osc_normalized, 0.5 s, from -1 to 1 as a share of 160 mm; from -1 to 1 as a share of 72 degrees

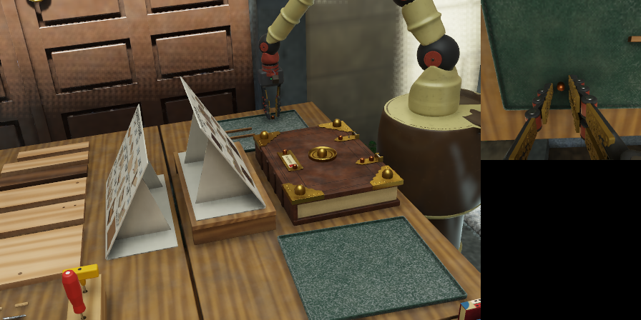R 369 -521 893, 0 0 -100, 98 -21 0, 26. Base. Camera 1263 1250 1720, -34 -82 -46, -91 42 -7

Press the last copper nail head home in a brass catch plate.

[-0.002, 0.005, -0.011, 0.000, 0.000, 0.000, 0.99, 0.000, 0.000, 0.000]
